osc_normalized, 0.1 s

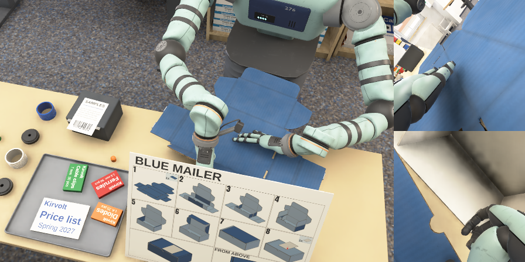R 690 -45 818, -21 -3 -98, 97 14 -21, 25, tips 13 13 91, 13 66 91, 6 36 63. L 547 83 756, 4 -13 -99, 10 99 -12, 27, tips 47 -88 62, 23 -122 79, 3 -132 81. Base. Camera 1126 69 1717, -52 -17 -84, -34 94 2

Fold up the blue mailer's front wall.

[0.000, 0.000, 0.000, 0.000, 0.000, 0.000, 0.37, 0.000, 0.000, 0.000, 0.000, 0.000, 0.000, 0.000, 0.000, 0.000, 0.016, 0.001, 0.002, 0.000, 0.000, 0.000, 0.69, 0.000, 0.000, 0.000, -0.004, -0.008, -0.004, 0.001, 0.006, 0.007, 0.000, 0.000, 0.000]
